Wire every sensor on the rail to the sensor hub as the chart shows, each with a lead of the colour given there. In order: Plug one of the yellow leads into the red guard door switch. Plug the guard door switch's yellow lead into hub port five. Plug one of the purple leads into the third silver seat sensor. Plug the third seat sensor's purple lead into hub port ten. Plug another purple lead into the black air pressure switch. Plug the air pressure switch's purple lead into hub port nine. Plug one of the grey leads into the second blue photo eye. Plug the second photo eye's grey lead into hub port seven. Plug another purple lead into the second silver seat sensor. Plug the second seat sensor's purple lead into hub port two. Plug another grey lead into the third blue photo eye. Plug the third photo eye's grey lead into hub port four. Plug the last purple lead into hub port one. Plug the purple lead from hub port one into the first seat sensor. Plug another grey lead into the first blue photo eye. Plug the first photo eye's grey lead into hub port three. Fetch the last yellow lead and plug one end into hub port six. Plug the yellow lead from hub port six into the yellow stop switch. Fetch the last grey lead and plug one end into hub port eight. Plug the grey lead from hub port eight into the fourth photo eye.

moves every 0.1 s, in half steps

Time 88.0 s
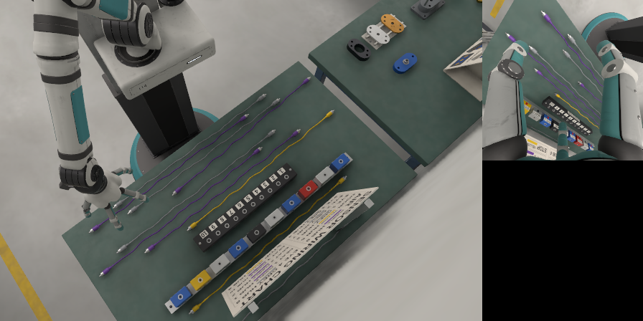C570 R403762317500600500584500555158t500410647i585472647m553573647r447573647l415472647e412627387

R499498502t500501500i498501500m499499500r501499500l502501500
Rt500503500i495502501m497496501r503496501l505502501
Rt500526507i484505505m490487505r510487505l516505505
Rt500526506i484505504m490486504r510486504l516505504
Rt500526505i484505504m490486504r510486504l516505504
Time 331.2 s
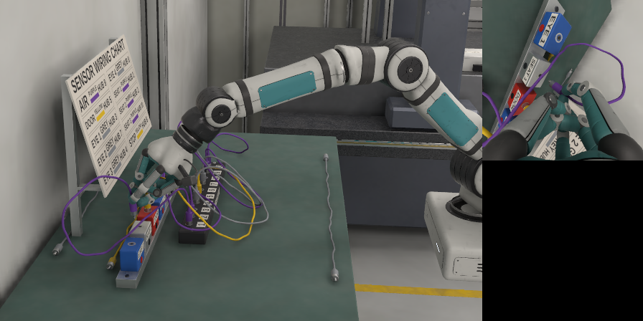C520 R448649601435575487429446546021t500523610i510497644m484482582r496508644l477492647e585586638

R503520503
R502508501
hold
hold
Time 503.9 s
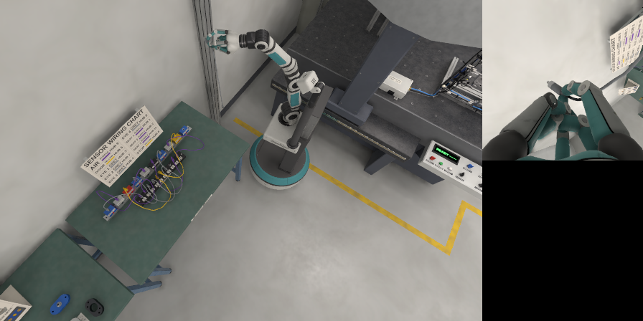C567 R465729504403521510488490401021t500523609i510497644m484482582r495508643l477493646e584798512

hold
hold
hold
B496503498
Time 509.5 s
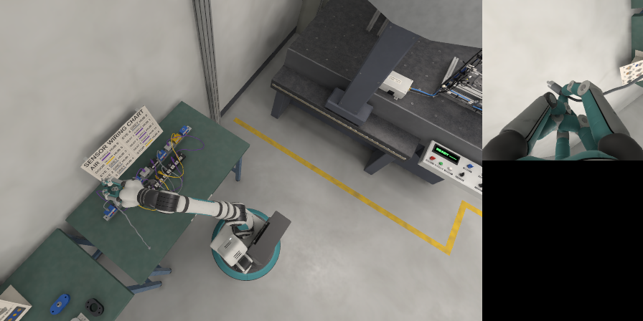C567 R376730319406521526472491405021t500523610i510498644m484482582r495508643l477493646e495798308

B500525500
B500520500
B500515500
B500510500
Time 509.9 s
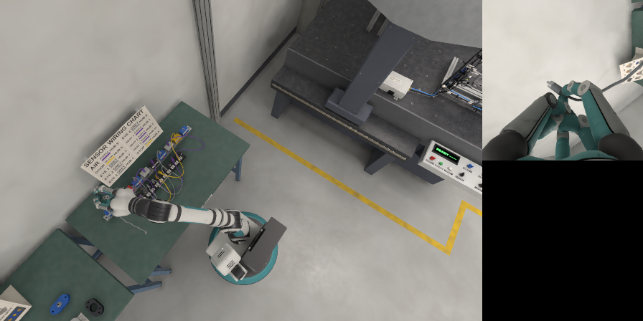C567 R371730311406521526472491405021t500523609i510498644m484482582r495508643l477493646e490798301

B500505500
hold
hold
hold
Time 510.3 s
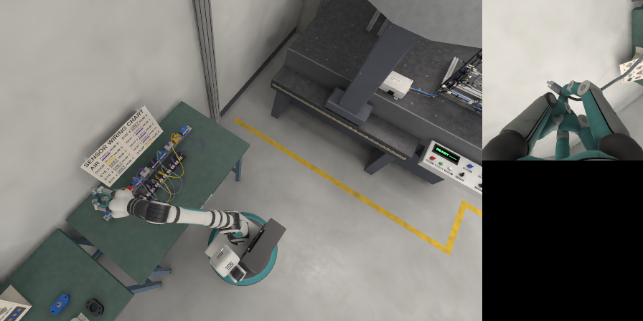C567 R370729311406521526472490405021t500523610i510498644m484482582r495508643l477493646e489798300

hold
hold
hold
hold
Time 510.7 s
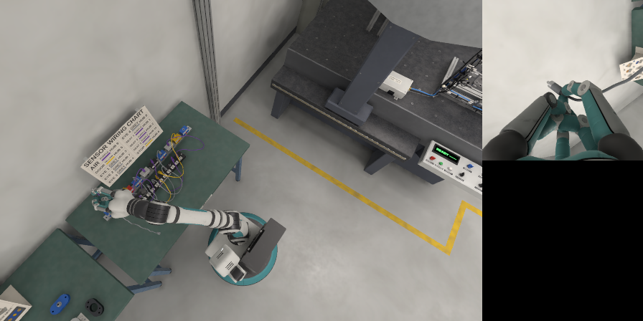C567 R370730311406521526472491405021t500523609i510498644m484482582r495508643l477493646e489798299

hold
hold
hold
hold
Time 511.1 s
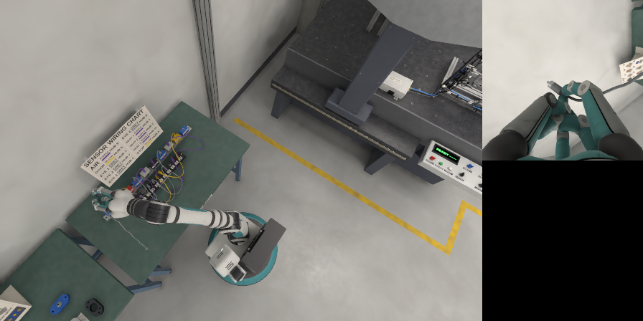C567 R370730311406521526472491405021t500523610i510498644m484482582r495508643l477493646e489798300

hold
hold
hold
hold
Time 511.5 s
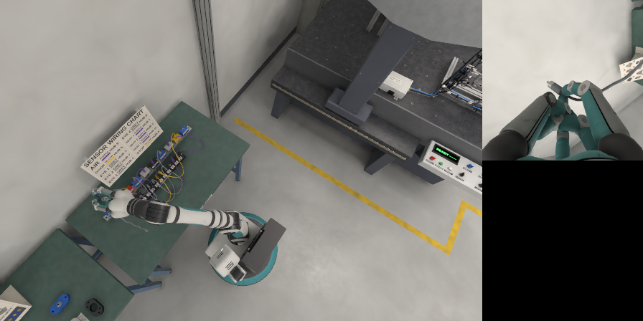C567 R370730311406521526472491405021t500523610i510498644m484482581r495508643l477493646e489798300

hold
hold
hold
hold
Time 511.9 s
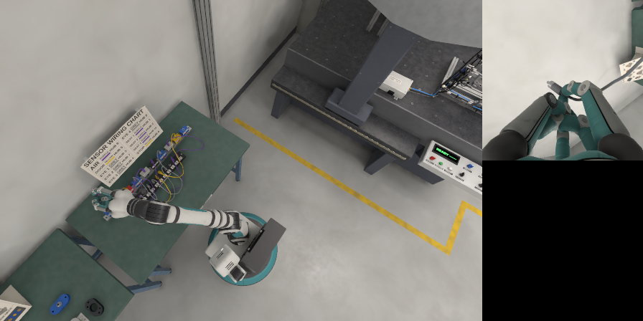C567 R370730311406521526472491405021t500523609i510498644m484482582r495508643l477493646e489798300

hold
hold
hold
hold
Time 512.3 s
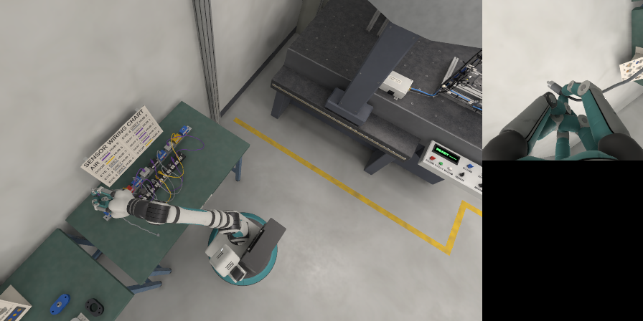C567 R370730311406521526472491405021t500523610i510498644m484482582r495508643l477493646e489798300

hold
hold
hold
hold
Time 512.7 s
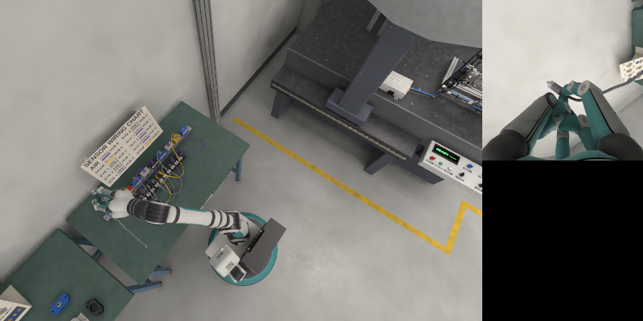C567 R370730311406521526472491405021t500523609i510498644m484482582r495508643l477493646e489798300

hold
hold
hold
hold
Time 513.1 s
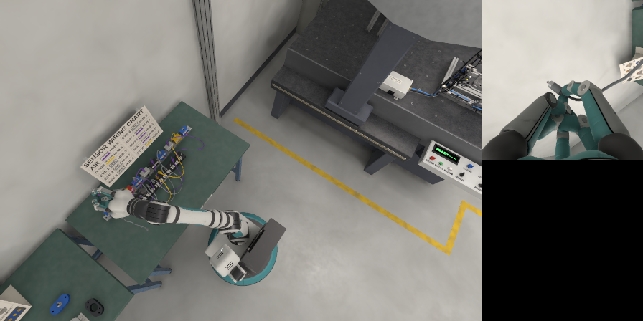C567 R370730311406521526472491405021t500523610i510498644m484482582r495508643l477493646e489798300

hold
hold
hold
hold
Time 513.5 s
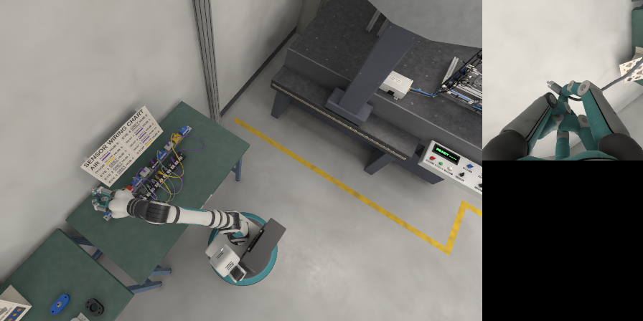C567 R370730311406521526472491405021t500523609i510498644m484482582r495508643l477493646e489798300

hold
hold
hold
hold
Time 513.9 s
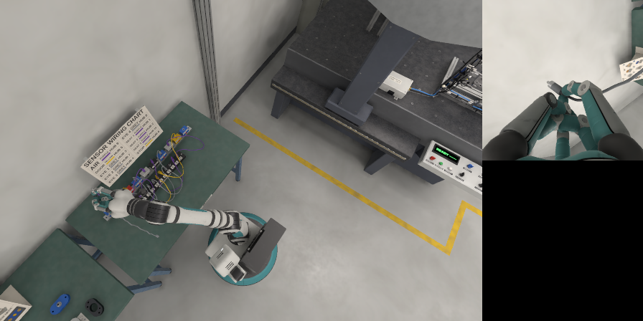C567 R370730311406521526472491405021t500523610i510498644m484482582r495508643l477493646e489798300

hold
hold
hold
hold
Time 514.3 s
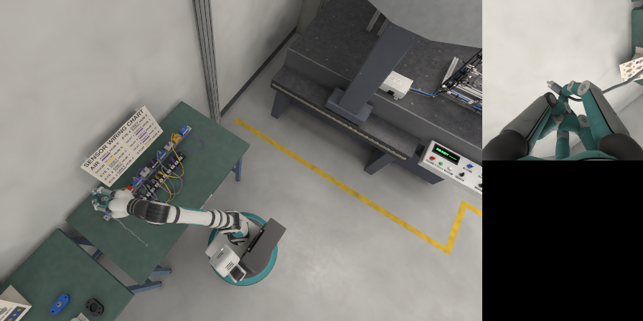C567 R370730311406521526472491405021t500523609i510498644m484482582r495508643l477493646e489798300

hold
hold
hold
hold
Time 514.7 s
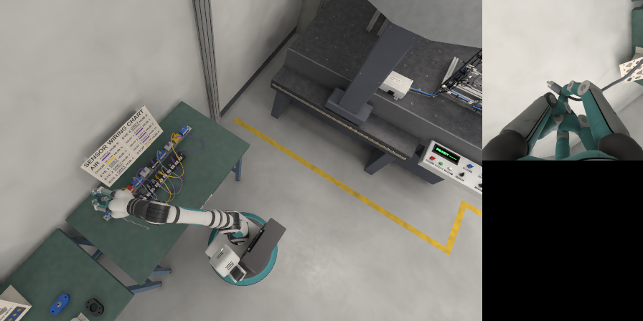C567 R370730311406521526472491405021t500523610i510498644m484482582r495508643l477493646e489798300

hold
hold
hold
hold
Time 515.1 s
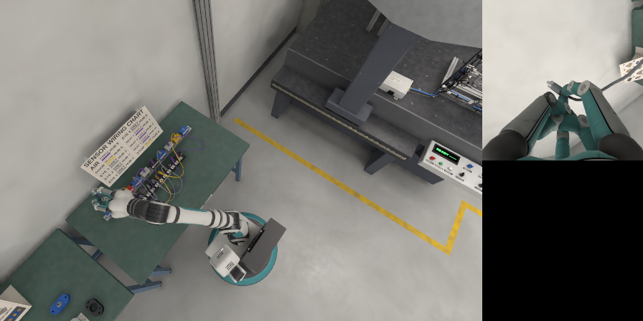C567 R370730311406521526472491405021t500523610i510498644m484482581r495508643l477493646e489798300

hold
hold
hold
hold
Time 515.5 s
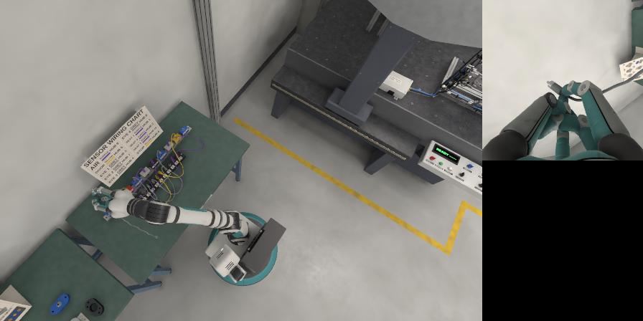C567 R370730311406521526472491405021t500523609i510498644m484482582r495508643l477493646e489798300

hold
hold
hold
hold
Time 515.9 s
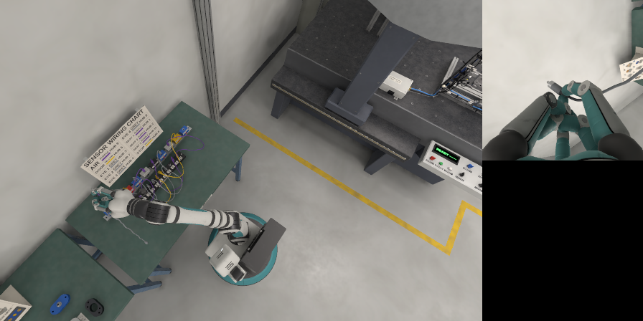C567 R370730311406521526472491405021t500523610i510498644m484482581r495508643l477493646e489798300

hold
hold
hold
hold
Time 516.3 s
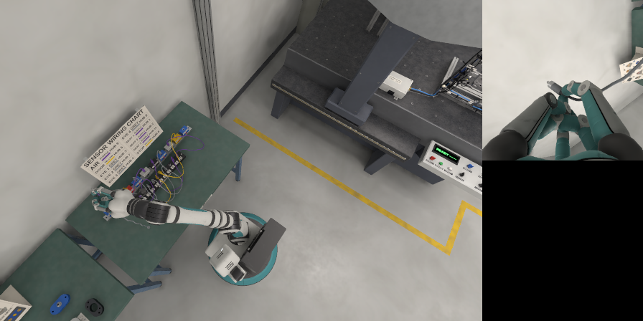C567 R370730311406521526472491405021t500523609i510498644m484482582r495508643l477493646e489798300

hold
hold
hold
hold
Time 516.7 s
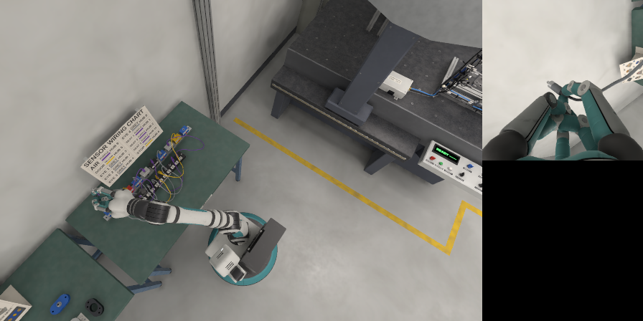C567 R370730311406521526472491405021t500523610i510498644m484482582r495508643l477493646e489798300

hold
hold
hold
hold
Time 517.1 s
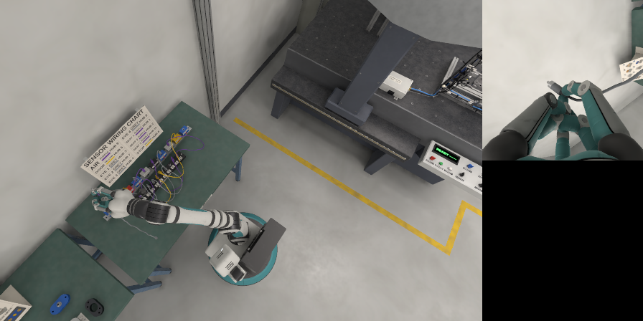C567 R370730311406521526472491405021t500523609i510498644m484482582r495508643l477493646e489798300

hold
hold
hold
hold
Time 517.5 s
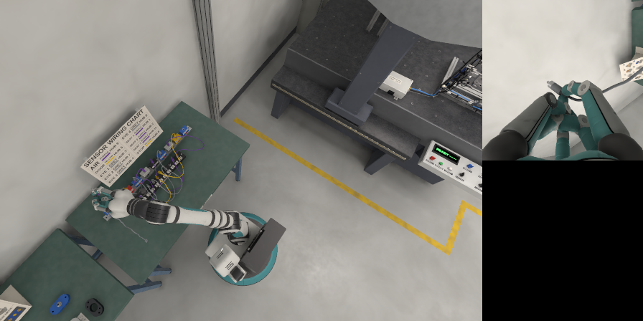C567 R370730311406521526472491405021t500523610i510498644m484482582r495508643l477493646e489798300

hold
hold
hold
hold
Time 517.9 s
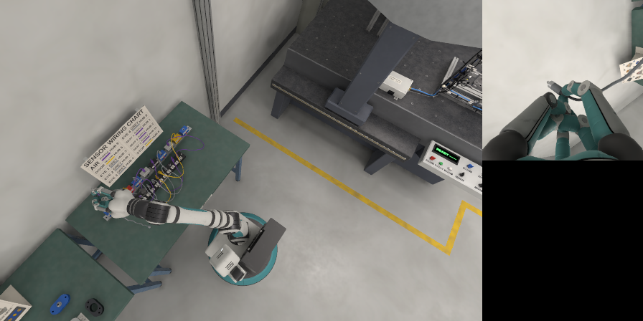C567 R370730311406521526472491405021t500523609i510498644m484482582r495508643l477493646e489798300

hold
hold
hold
hold
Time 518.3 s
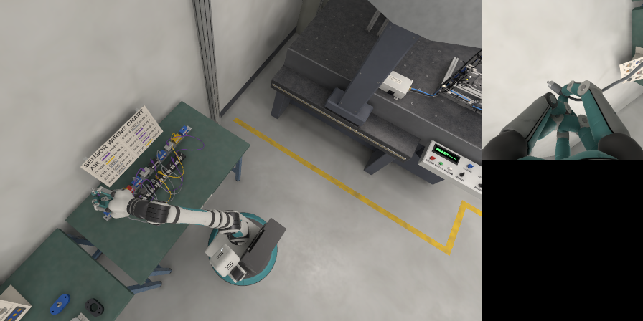C567 R370730311406521526472491405021t500523609i510498644m484482582r495508643l477493646e489798300

hold
hold
hold
hold
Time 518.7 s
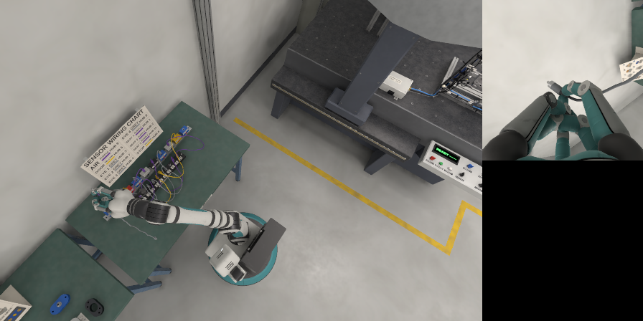C567 R370730311406521526472491405021t500523610i510498644m484482581r495508643l477493646e489798300

hold
hold
hold
hold
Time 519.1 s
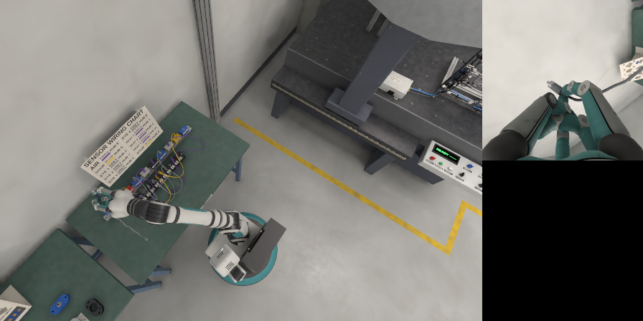C567 R370730311406521526472491405021t500523609i510498644m484482582r495508643l477493646e489798300

hold
hold
hold
hold
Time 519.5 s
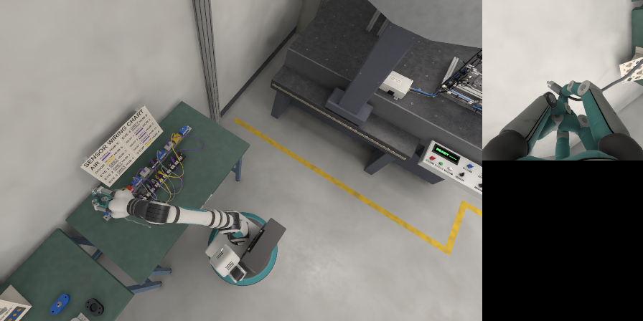C567 R370730311406521526472491405021t500523610i510498644m484482581r495508643l477493646e489798300

hold
hold
hold
hold
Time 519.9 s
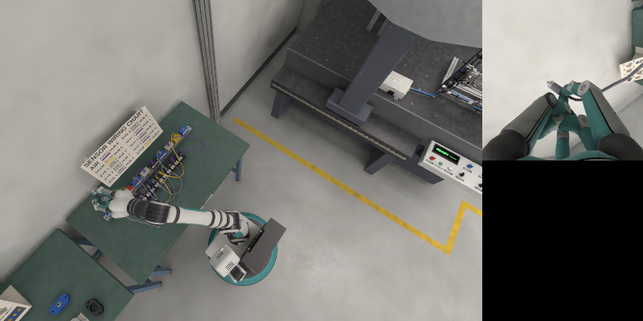C567 R370730311406521526472491405021t500523609i510498644m484482582r495508643l477493646e489798300

hold
hold
hold
hold
